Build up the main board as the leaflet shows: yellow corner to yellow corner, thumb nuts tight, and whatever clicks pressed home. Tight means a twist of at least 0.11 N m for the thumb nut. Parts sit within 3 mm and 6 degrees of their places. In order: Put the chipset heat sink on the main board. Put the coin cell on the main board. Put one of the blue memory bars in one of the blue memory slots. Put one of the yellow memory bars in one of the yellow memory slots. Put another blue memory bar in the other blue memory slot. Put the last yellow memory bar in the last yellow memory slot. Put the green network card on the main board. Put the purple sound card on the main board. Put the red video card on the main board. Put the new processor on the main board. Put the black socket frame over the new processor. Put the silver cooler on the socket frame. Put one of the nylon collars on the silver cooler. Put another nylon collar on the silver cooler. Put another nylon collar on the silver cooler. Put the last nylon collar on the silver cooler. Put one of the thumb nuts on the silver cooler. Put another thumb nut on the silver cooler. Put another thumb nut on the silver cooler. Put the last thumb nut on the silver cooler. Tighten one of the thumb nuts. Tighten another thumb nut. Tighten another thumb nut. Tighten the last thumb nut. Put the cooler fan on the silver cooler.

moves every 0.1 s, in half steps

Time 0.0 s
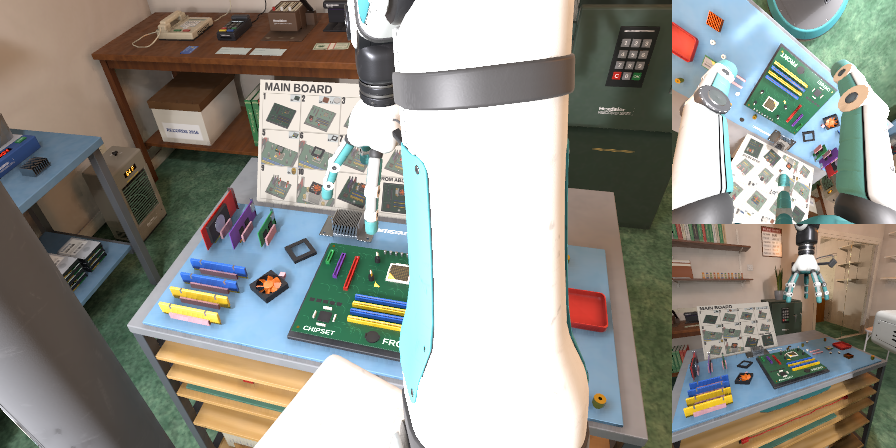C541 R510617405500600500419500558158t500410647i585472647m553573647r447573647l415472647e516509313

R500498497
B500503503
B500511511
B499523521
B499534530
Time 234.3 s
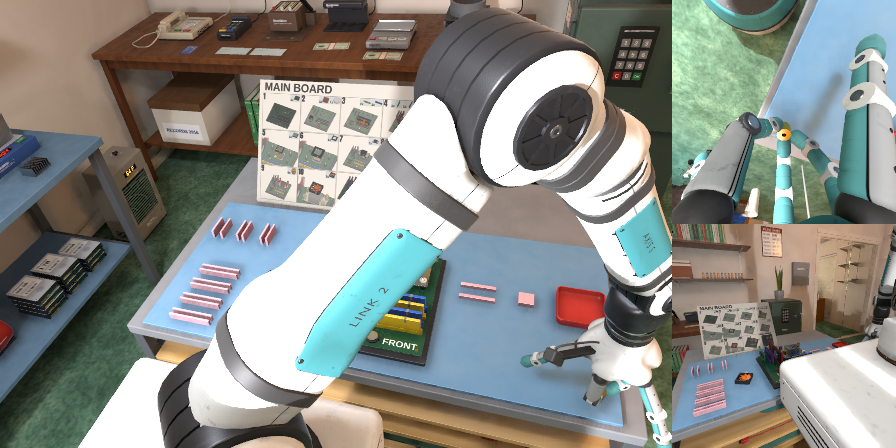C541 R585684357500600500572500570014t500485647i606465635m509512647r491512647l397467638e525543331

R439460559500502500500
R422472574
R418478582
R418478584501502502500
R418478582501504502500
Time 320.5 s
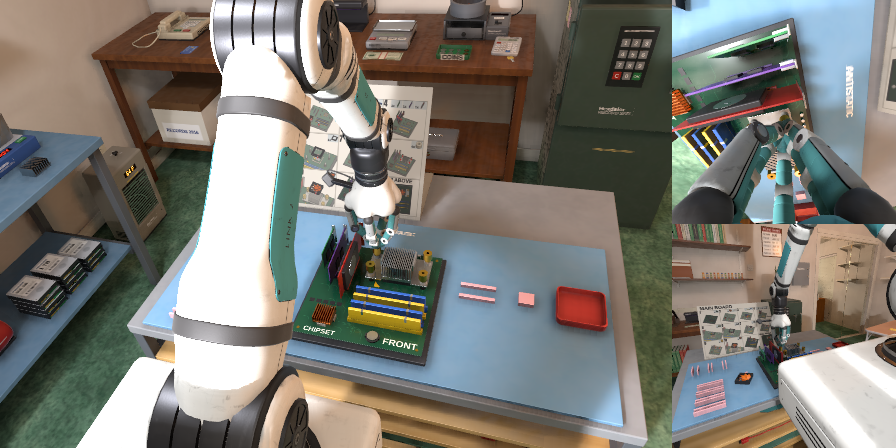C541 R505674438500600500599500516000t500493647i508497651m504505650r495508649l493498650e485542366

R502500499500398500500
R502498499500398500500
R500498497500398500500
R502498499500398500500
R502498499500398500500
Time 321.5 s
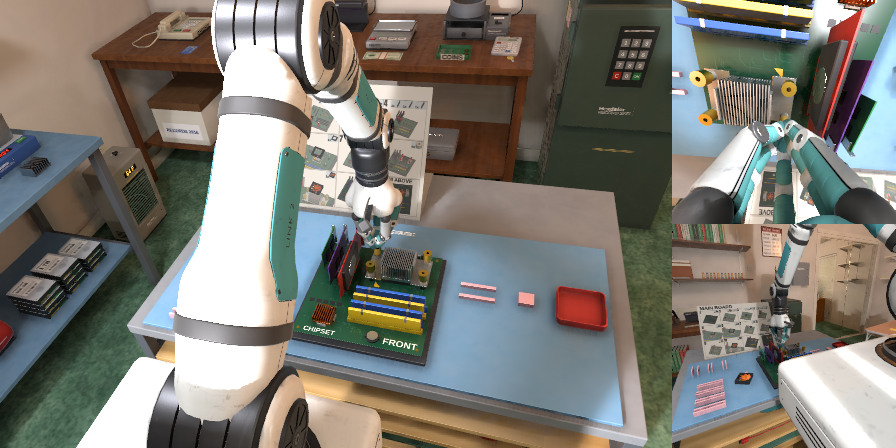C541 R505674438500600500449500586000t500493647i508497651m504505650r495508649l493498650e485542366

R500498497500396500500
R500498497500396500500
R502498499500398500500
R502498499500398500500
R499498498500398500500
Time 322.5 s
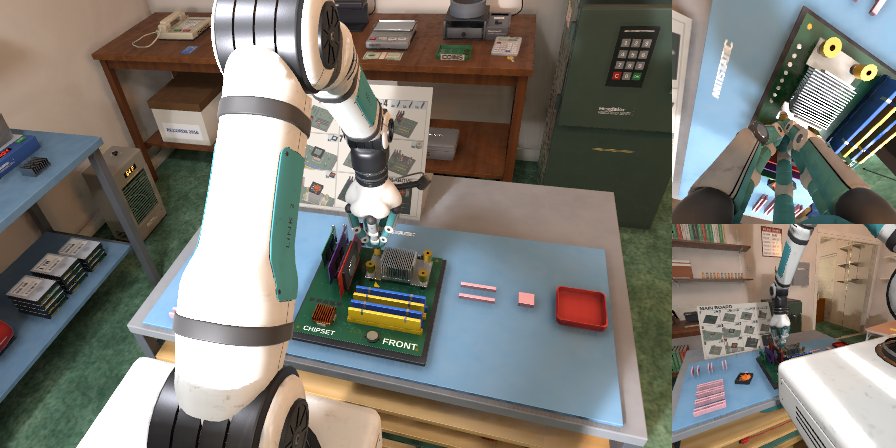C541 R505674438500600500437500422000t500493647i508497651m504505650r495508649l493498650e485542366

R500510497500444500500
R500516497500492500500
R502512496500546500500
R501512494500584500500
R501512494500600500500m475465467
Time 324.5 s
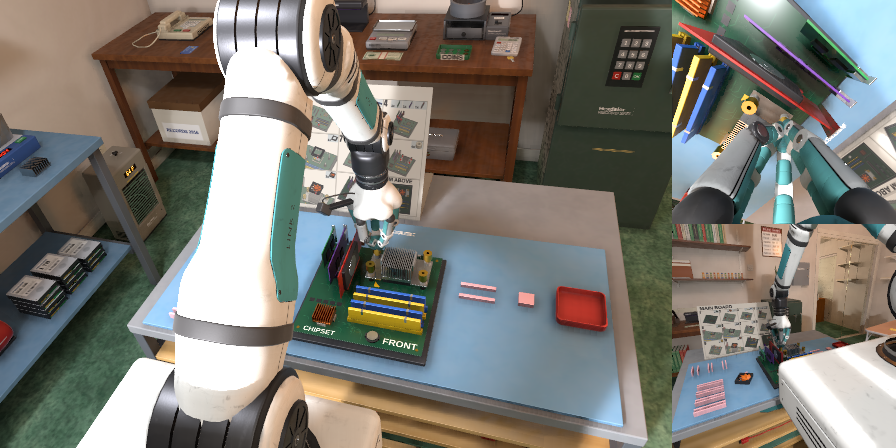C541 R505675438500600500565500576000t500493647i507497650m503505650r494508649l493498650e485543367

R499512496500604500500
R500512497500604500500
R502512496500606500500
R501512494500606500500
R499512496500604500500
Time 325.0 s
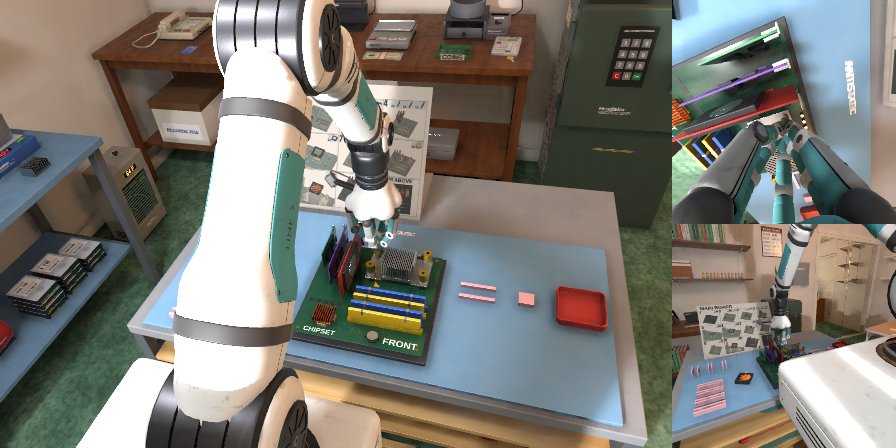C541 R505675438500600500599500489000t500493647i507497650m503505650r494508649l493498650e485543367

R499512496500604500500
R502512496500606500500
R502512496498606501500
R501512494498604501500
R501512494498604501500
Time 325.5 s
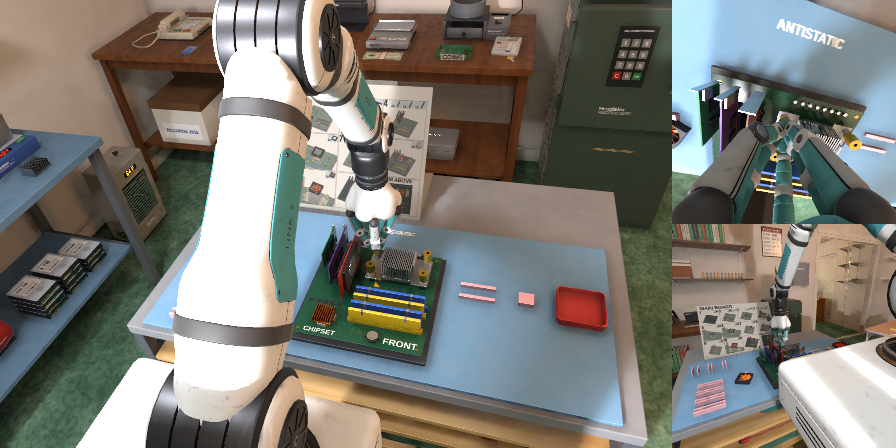C541 R505675438500600501547501412000t500493647i508497651m503505650r494508649l493498650e485543366

R501512494498604501500
R501512494498592501500
R501512494499554498500
hold
R501512494498504501500
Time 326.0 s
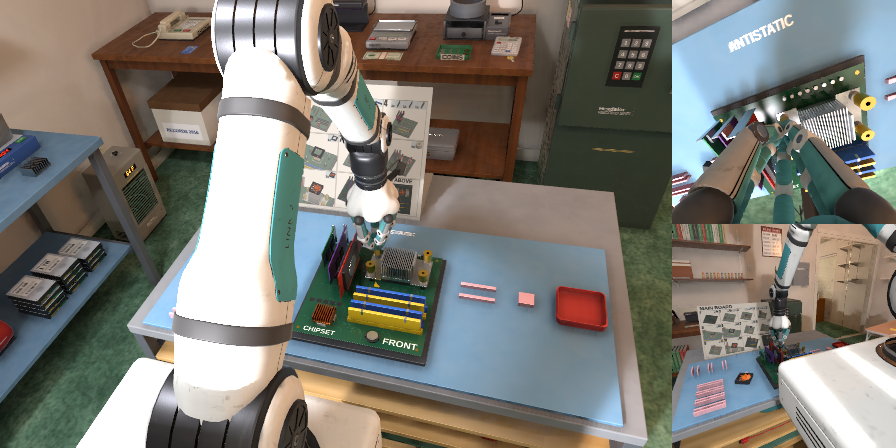C541 R505676438501600501497501400000t500493647i508497651m503505650r494508649l493498650e485543367

hold
hold
R501500494
R502490496498494501500
R503490498500458500500m475466468
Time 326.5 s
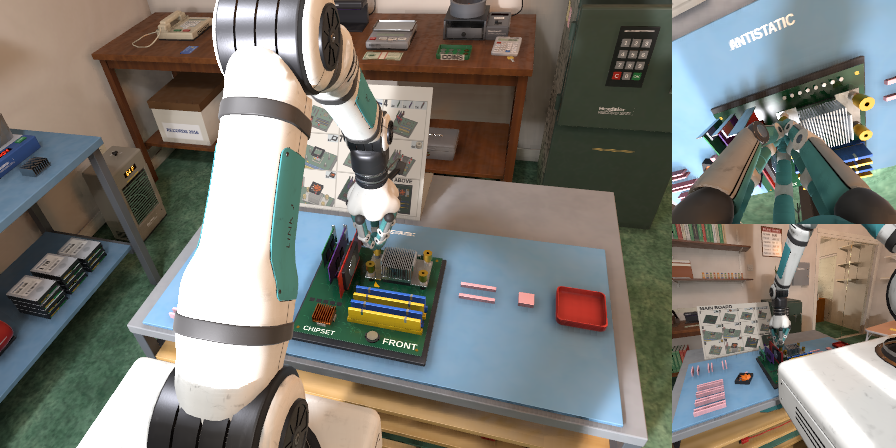C541 R505675438500600500503500400000t500493647i508497651m504505650r494508649l493498650e485543366

R500492497500420500500
R500496497500402500500
R502498499500398500500
R502498496500398500500
R500498497498398501500
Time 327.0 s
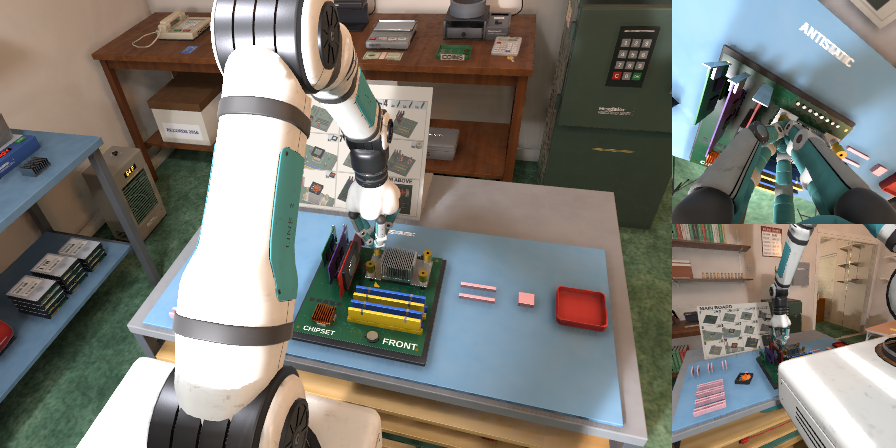C541 R505674438501600500582500443000t500493647i508497651m504505650r494508649l493498650e485542366

R500498497498398501500
R500500497500398500500
R500500497501398502500
R502498499500398500500
R503498498500398500500
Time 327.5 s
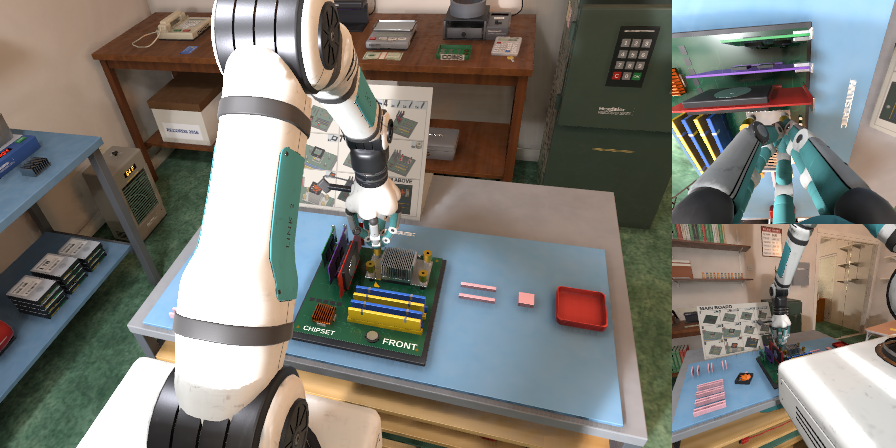C541 R505674438501600500594500535000t500493647i508497651m504505650r494508649l493498650e485542366

R502498499500398500500
R500498497500398500500
R500498497500398500500
R500498497500398500500
R502498499500398500500
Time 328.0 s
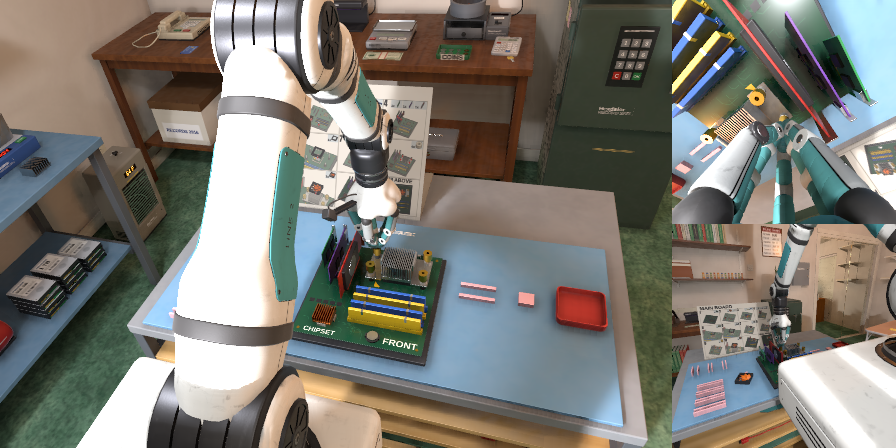C541 R505674438500600500524500597000t500493647i508497651m504505650r494508649l493498650e485542366

R500498497498398501500
R502498496498398501500
R503498498500398500500
R502498499500398500500
R500498497500396500500
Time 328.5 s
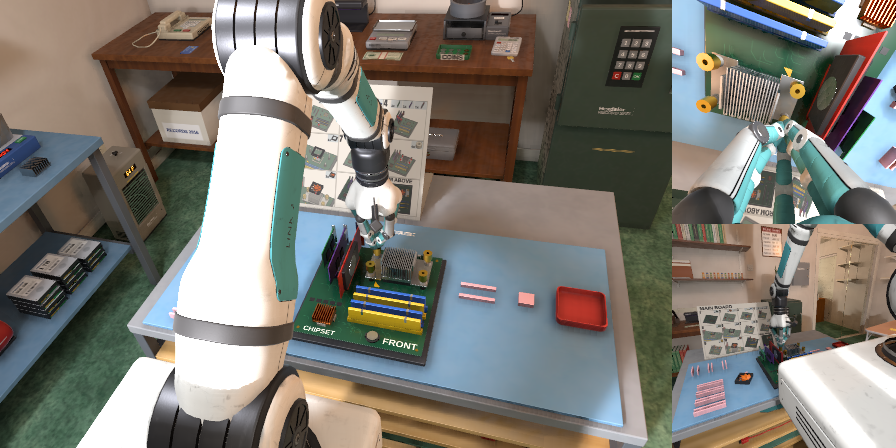C541 R505674438500600499434500575000t500493647i508497651m504505650r494508649l493498650e485542366

R500498497500396500500
R502498499500398500500
R502498499500398500500
R500500497500398500500
R500500497500398500500
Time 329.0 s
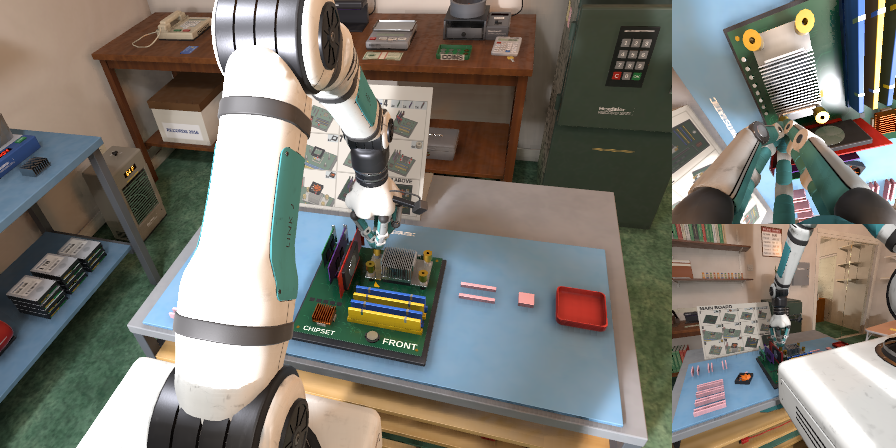C541 R505674438500600499401500487000t500493647i508497651m504505650r494508649l493498650e485542366

R500498497501398502500
R502498499501398502500
R502498499500398500500
R500502497500408500500
R500510497500444500500
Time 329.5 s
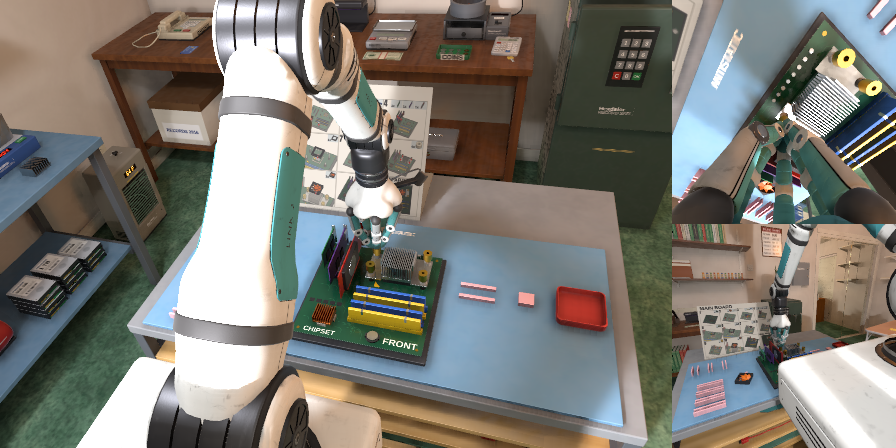C541 R505675438500600500448500415000t500493647i508497651m504505650r494508649l493498650e485542366

R501516494500492500500
R501512494500546500500
R501512494500586500500t500525482i461514468m476467469r522469470l537511470
R501512494500600500500m476466469r522470470l537511470
R501512494500604500500t500526481i460514467m475465467r523469468l538511468
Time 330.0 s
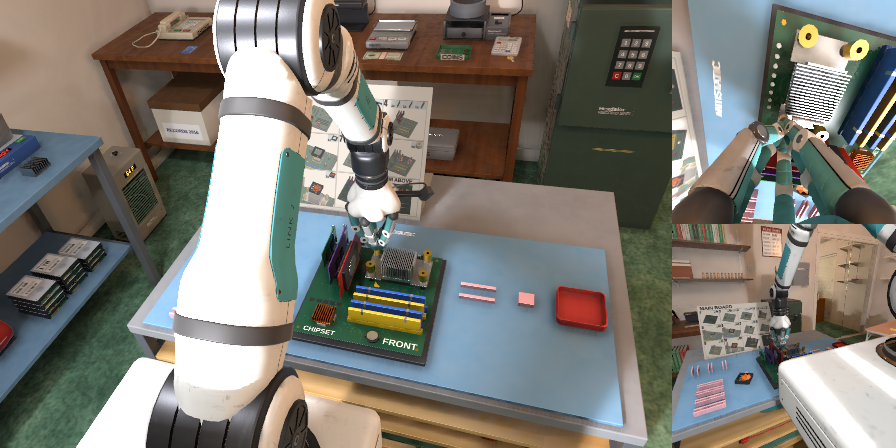C541 R505675438501600500409501458000t500493647i508497651m504505650r494508649l493498650e485543367

R500512493498606501500
R500512493500606503500
R500512493501604502500m475466468
R500512493500604500500m475465467
R501512494498604501500
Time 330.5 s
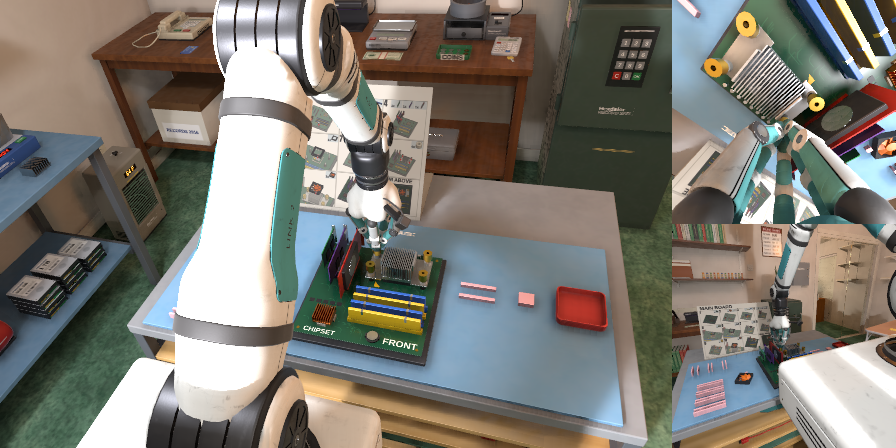C541 R505676438501600500414500551000t500493647i508497651m503505650r494508649l493498650e485543367

R501512494498606501500
R501512494500606500500
R499512496500604500500
R499512496500604500500
R499512496500604500500m475466468
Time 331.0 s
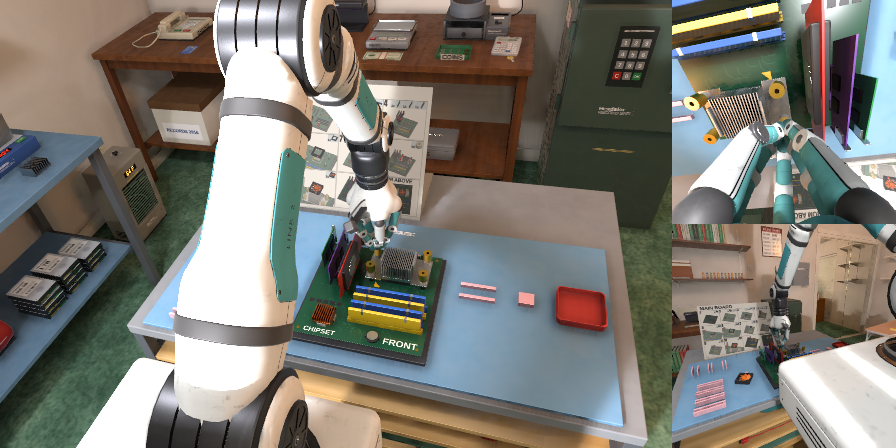C541 R505676438500600500493500600000t500493647i508497651m504505650r494508649l493498650e485543367

R499512496500606500500
R499512496500606500500
R500512497500604500500
R500512497500604500500
R499512496500606500500m475465467
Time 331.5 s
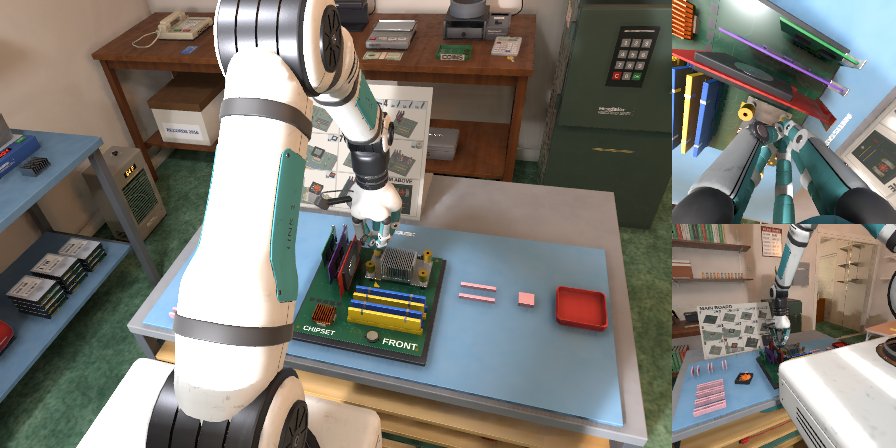C541 R505676438500600500579500562000t500493647i508497651m503505650r494508649l493498650e485543367

R501512494500606500500
R502512496500604500500m475466468
R502512496500604500500t500525482i461513468m476466469r522470469l537511469
R501512494500606500500t500526481i460514467m475465467r523469468l538511468
R501512494500606500500
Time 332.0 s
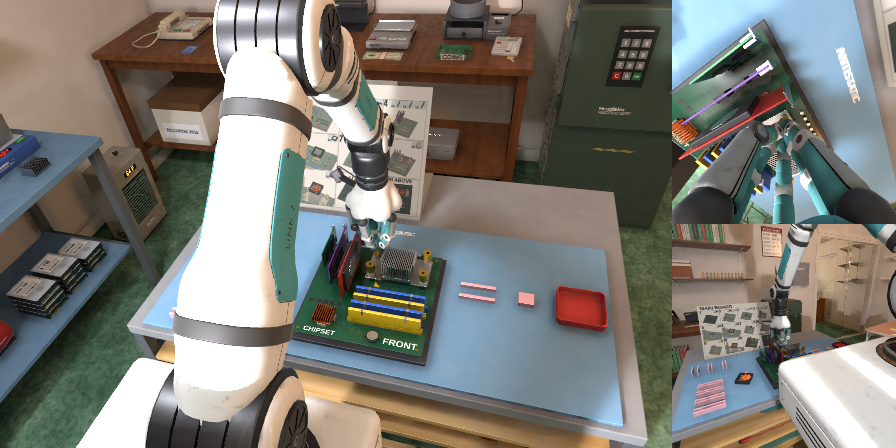C541 R505676438500600501595500470000t500493647i508497651m503505650r494508649l493498650e485543367

R502512496497604500500m475466468
R502512496497604500500m475465467
R501512494500604500500
R501512494500604500500
R501512494498606501500t500524483i462513470m476467470r521471471l536511471
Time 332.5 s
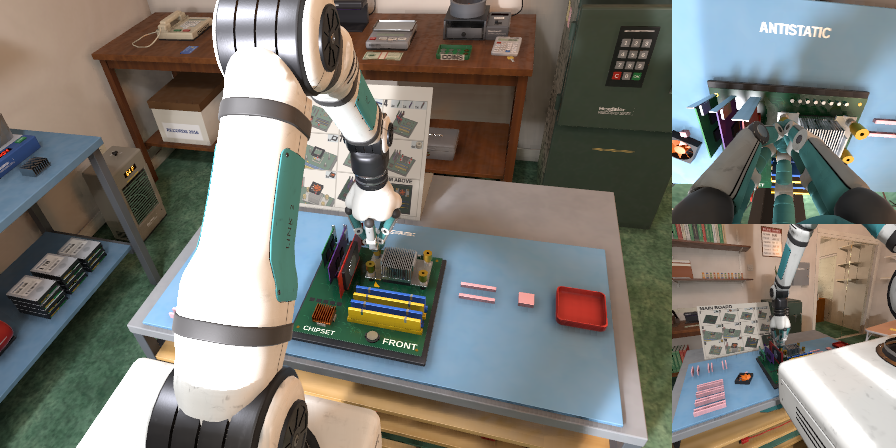C541 R505676438501600501530500405000t500493647i508497651m503505650r494508649l493498650e485543367

R500512493498592501500t500525482i461513469m476466469r522470470l537511470
R501512492498554501500i460514468m475465468r522469469l537511469
Rt500526481i460514467m475466468r523469468l538511468
hold
hold
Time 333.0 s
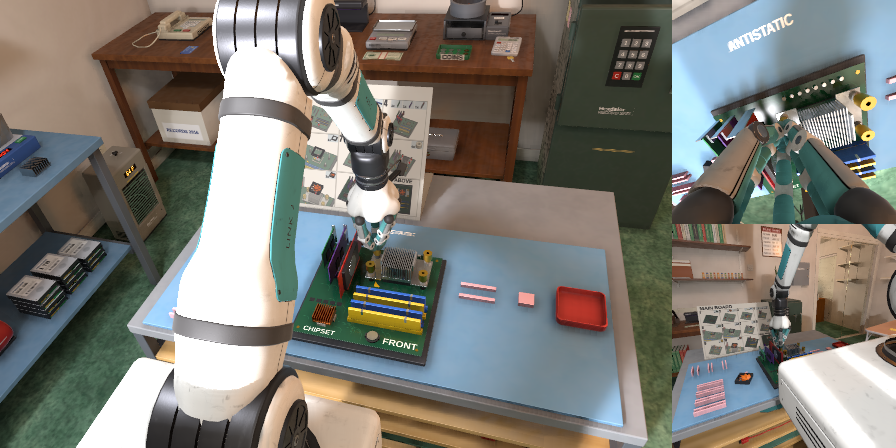C541 R505676438500600501497501400000t500493647i508497651m503505650r494508649l493498650e485543367

R501500494
R502490496498494501500
R503488498500458500500
R503490498500418500500
R500496497500398500500
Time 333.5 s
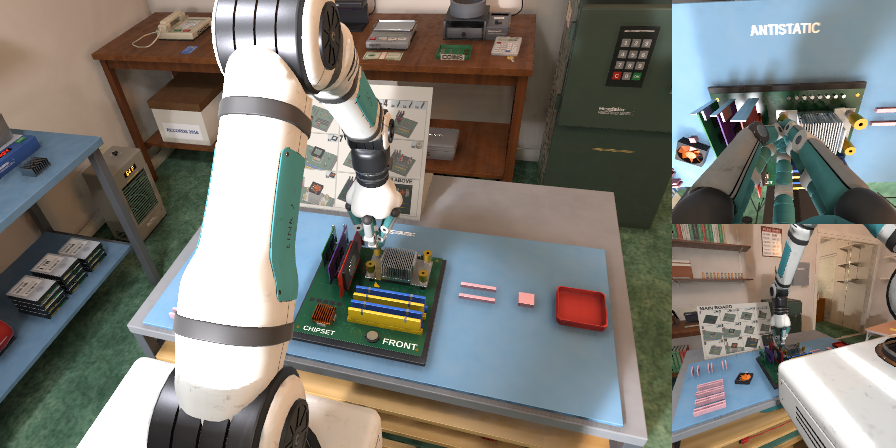C541 R505674438500600500538500407000t500493647i508497651m503505650r494508649l493498650e485542366

R500500497500394500500
R500500497500394500500
R500498497500396500500
R500498497500396500500
R500498497500394500500
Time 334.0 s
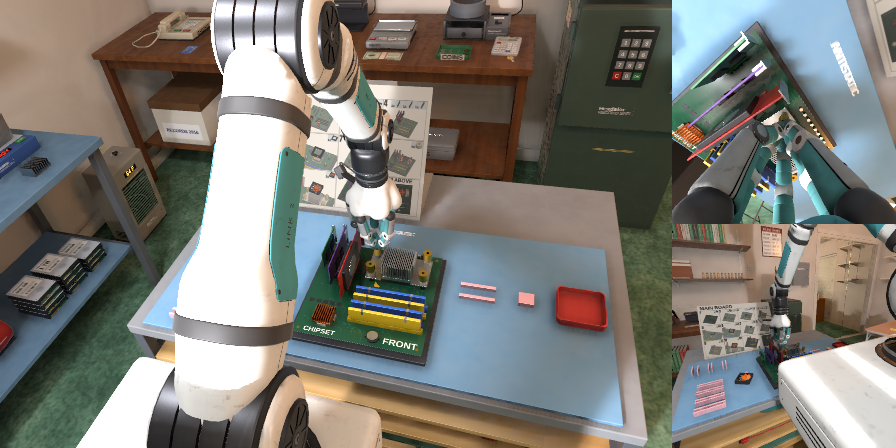C541 R505674438501600500598499482000t500493647i508497651m503505650r494508649l493498650e485542366

R502498499500394500500
R502498499498394501500
R500500497498394501500
R500500497500394500500
R500500497500394500500
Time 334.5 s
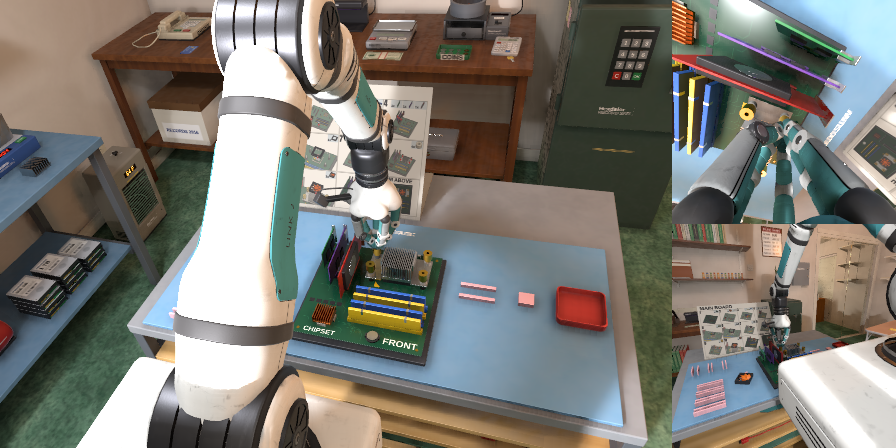C541 R505674438500600500568500573000t500493647i508497651m503505650r494508649l493498650e485542366

R500498497500396500500
R502498499500396500500
R502498499500394500500
R500500497500394500500
R500500497500394500500
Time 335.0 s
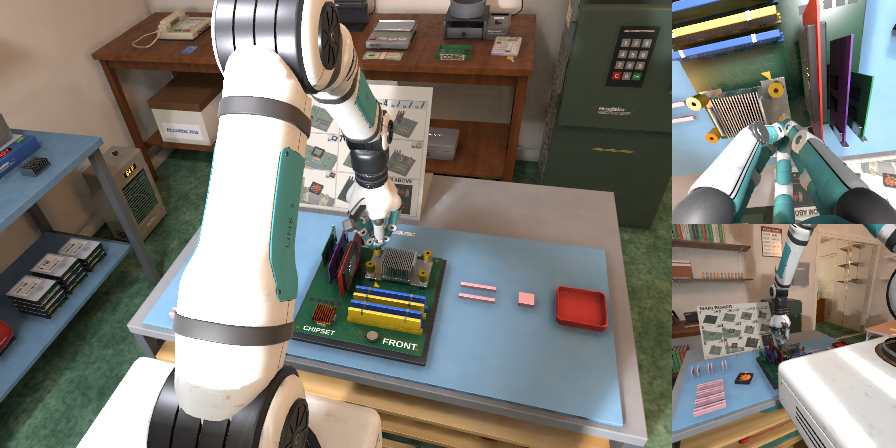C541 R505675438500600500475500597000t500493647i508497651m503505650r494508649l493498650e485542366

R500498497500394500500
R502500496500408500500
R502510496500448500500
R499518496500498500500
R499514496500552500500r522469469l537511469
